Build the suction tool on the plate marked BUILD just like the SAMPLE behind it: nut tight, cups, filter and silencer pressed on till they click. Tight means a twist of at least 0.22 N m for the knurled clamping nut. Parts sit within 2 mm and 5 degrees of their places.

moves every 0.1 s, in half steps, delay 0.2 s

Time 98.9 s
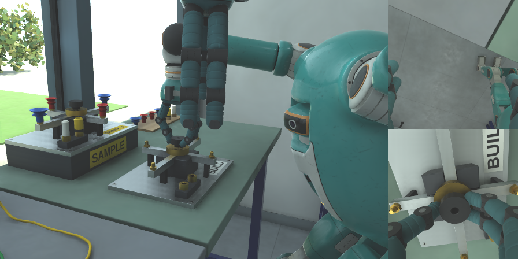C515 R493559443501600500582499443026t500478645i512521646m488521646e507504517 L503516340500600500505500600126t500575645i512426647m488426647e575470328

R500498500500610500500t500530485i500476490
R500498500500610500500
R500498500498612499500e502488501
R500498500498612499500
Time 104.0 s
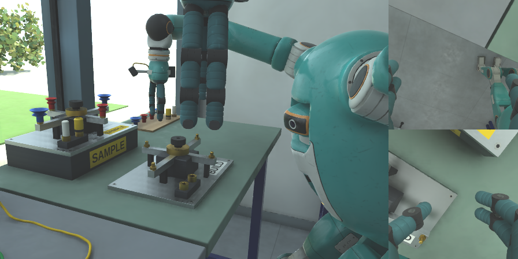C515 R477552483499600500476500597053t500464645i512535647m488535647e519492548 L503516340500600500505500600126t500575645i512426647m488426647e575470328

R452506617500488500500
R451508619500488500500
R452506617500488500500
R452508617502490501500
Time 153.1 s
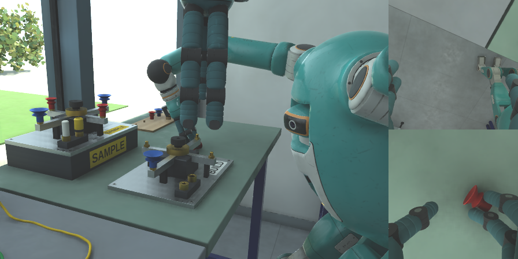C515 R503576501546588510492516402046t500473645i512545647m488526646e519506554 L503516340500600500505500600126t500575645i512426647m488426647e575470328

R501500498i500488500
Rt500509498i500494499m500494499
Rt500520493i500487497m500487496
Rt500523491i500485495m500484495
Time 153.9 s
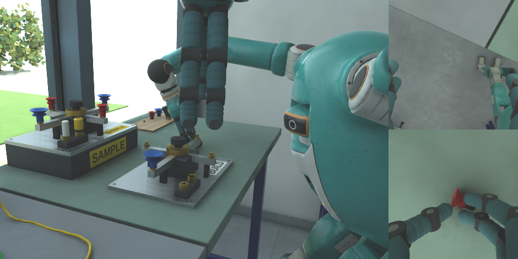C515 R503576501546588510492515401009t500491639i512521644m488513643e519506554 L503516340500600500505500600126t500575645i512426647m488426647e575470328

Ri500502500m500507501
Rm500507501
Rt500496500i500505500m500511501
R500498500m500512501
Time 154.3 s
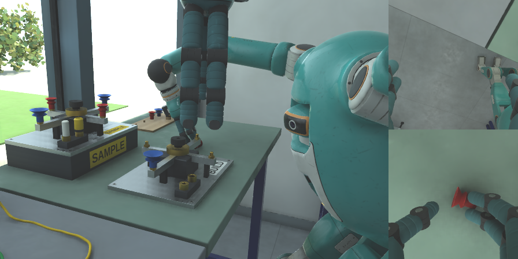C515 R503575501546588510492515401034t500473645i512526647m488523646e519506554 L503516340500600500505500600126t500575645i512426647m488426647e575470328

R500494500t500497500i500504500m500512501
R500490500m500509501
R500486500m500502501
R500484500i500499500m500496500
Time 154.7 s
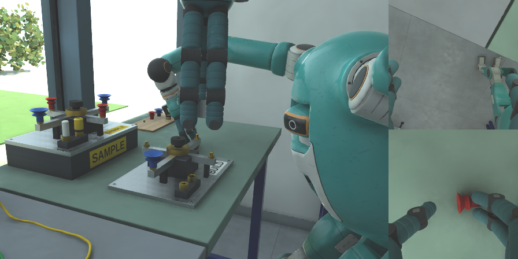C515 R503575501546588510492515401045t500470646i512531647m488533647e519505554 L503516340500600500505500600126t500575645i512426647m488426647e575470328

R500488500i500498500m500494500
R500494500
hold
hold
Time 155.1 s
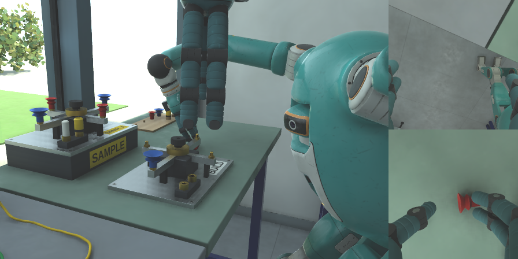C515 R503572501546588510492515401044t500470646i512530647m488531647e520504555 L503516340500600500505500600126t500575645i512426647m488426647e575470328

R501494498499484506500t500501500m500499500
R503486499496468512500i500499500m500498500e503480499
R503484499495460513500e504476500
R503486499495460513500
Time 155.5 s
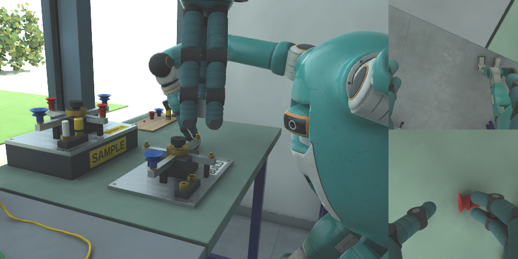C515 R503571501542590513500514401042t500470646i512529647m488529647e520504555 L503516340500600500505500600126t500575645i512426647m488426647e575470328

R501486498495460515500
R503488499494460512500
R502486501492460512500
R502488501492460512500
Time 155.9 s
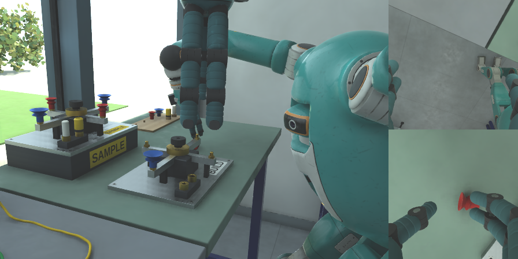C515 R503568501528594519528511405040t500471646i512529647m488528647e521500555 L503516340500600500505500600126t500575645i512426647m488426647e575470328

R503488499490460511500
R503488499490462511500
R502488501491462509500
R500488500489460508500e517488515
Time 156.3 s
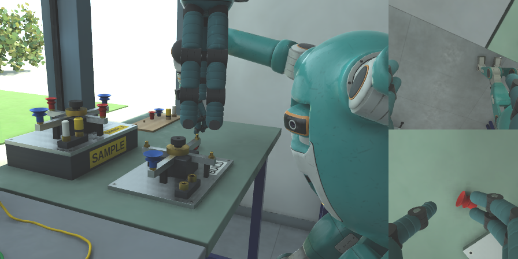C515 R504565500514597519554509416040t500471646i512529647m488528647e523498558 L503516340500600500505500600126t500575645i512426647m488426647e575470328

R503490499487460507500
R503488499487460507500
R504490497488462505500
R504492496487462504500
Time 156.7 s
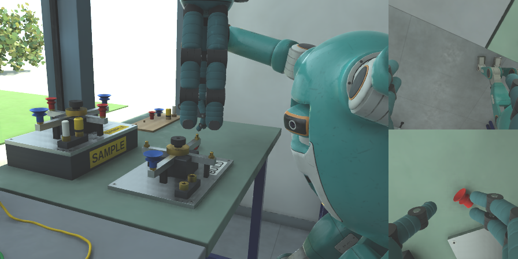C515 R504563500503599513576506435040t500471646i512529647m488528647e527496562 L503516340500600500505500600126t500575645i512426647m488426647e575470328

R504496496487460504500
R504502493485460503500
R504506493486460502500
R503510495487460500500
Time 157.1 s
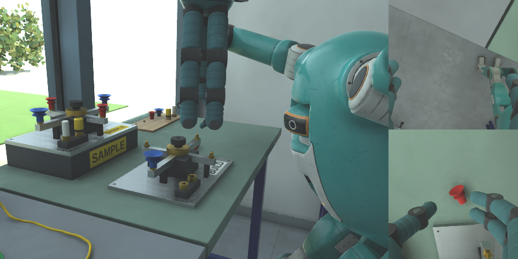C515 R504561499497600504591504460040t500471646i512529647m488528647e531497567 L503516340500600500505500600126t500575645i512426647m488426647e575470328

R502512496487460500500
R501514498487464500500
R501520498489472499500e511508510
R499524497494482499500
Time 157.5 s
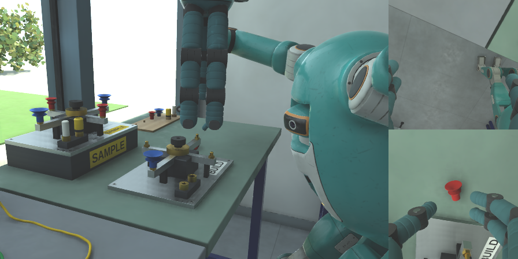C515 R505564498498600492599502488040t500471646i512529647m488528647e535499571 L503516340500600500505500600126t500575645i512426647m488426647e575470328

R499516497496492498500
R500506500498498499500
hold
R500500500
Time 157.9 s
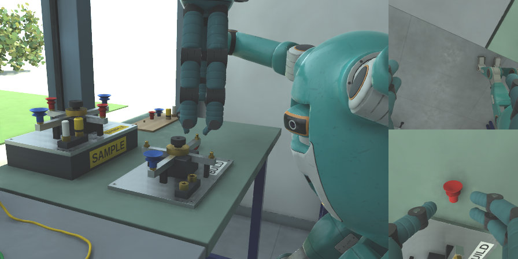C515 R505567497500599488600500500040t500471646i512529647m488528647e536501572 L503516340500600500505500600126t500575645i512426647m488426647e575470328

R500502500m500499500
R499512497t500504499i500497499m500496499
R498524495t500502500i500498500m500499500
R498530495t500504499i500497499m500497499
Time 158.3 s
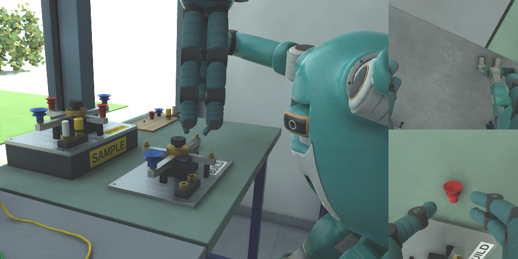C515 R505568497500599488600500499040t500471646i512528647m488528647e536501572 L503516340500600500505500600126t500575645i512426647m488426647e575470328

R500532496t500499500i500499500m500501500
R502530496
R500526496
R499522497
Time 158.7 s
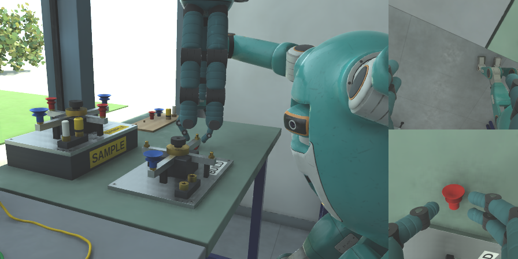C515 R505574496500599488600500499035t500473645i512526646m488526646e535504572 L503516340500600500505500600126t500575645i512426647m488426647e575470328

R499518497
hold
R500502500
Rt500503501i500497501m500496500
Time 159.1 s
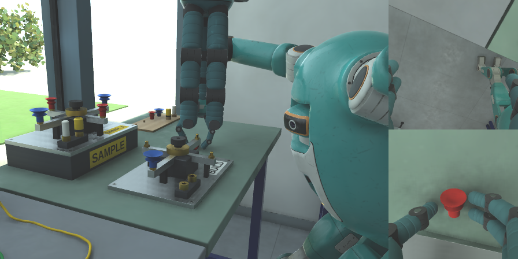C515 R505578495500599488600500499037t500472645i512526646m488526646e533507571 L503516340500600500505500600126t500575645i512426647m488426647e575470328

Rt500504501m500495500
Rt500504500i500496501
Rt500505500i500495500m500495500
Rt500506500i500495500m500495500
Ri500495500m500495500
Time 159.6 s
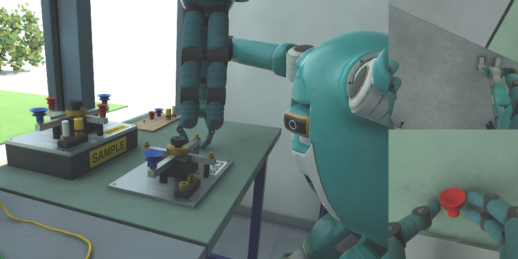C515 R505578495500599488600500499030t500476646i512524647m488522646e533507571 L503516340500600500505500600126t500575645i512426647m488426647e575470328

Rt500505500i500495500m500495500
Rt500506500i500495500m500495500
Rt500506500i500495500m500495500
Rt500501500i500500501m500495500
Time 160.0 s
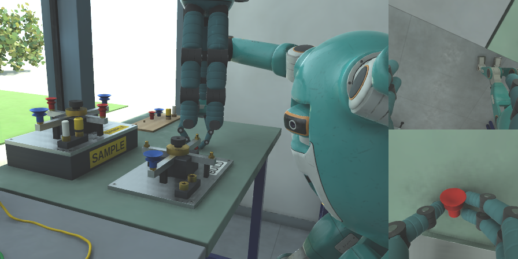C515 R505578495500599488600500499019t500482646i512520646m488517647e533507571 L503516340500600500505500600126t500575645i512426647m488426647e575470328

Ri500501500m500495500
Rt500508497i500495498m500496498
Rt500522490i500485494m500488494
Rt500532482i500476490m500480489
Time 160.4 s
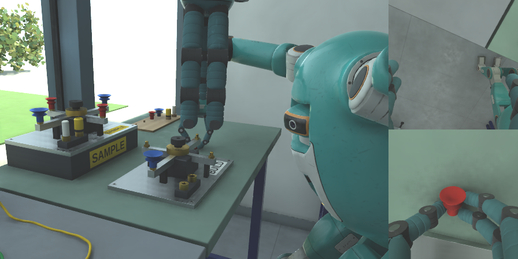C515 R505578495500599488600500499016t500483646i512519647m488512647e533507571 L503516340500600500505500600126t500575645i512426647m488426647e575470328

Rt500532481i500474489m500477488
Rt500529482
hold
R500492500m500477488
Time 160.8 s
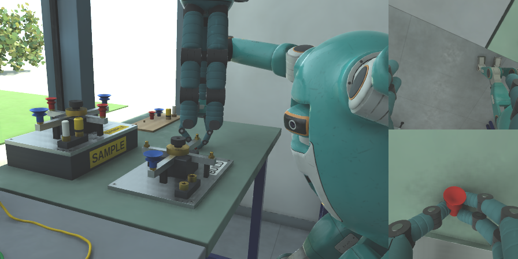C515 R505578495500599488600500499007t500490644i512516646m488511645e533507571 L503516340500600500505500600126t500575645i512426647m488426647e575470328

R500480500t500526484
R500470500
R500464500
R500456500e504472500
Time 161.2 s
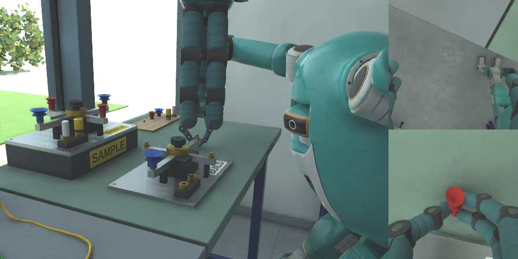C515 R505576495500599488600500499005t500491643i512515645m488511645e534506571 L503516340500600500505500600126t500575645i512426647m488426647e575470328

R500454500
R500470500
hold
hold
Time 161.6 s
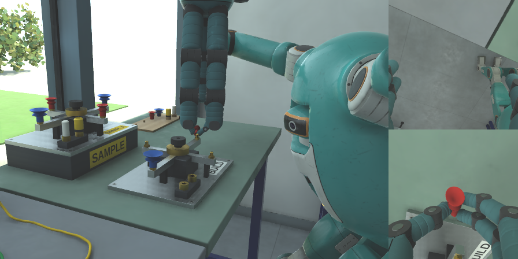C515 R505567495499599488600501499005t500491643i512515645m488511645e535501571 L503516340500600500505500600126t500575645i512426647m488426647e575471328

hold
hold
R501476498
R501452498
R500436500504496500500t500524485i500476488m500480490
